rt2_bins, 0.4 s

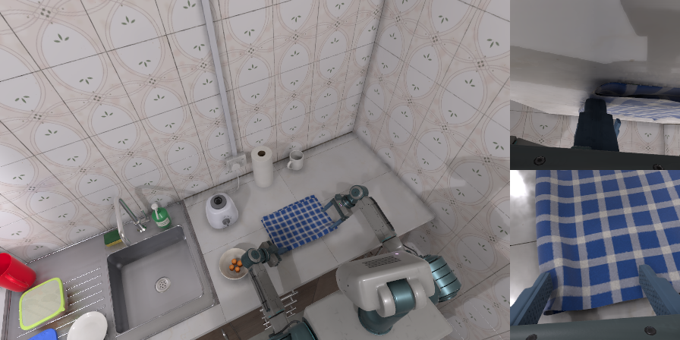R 565 -277 892, 7 67 -74, 99 -10 0, 90. L 513 1 887, 7 -83 -56, 100 8 -1, 0. Camera -10 277 2236, 60 -20 -77, -41 -91 -8

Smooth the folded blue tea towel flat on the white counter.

0 130 128 128 128 128 129 49 128 128 128 128 128 128 254
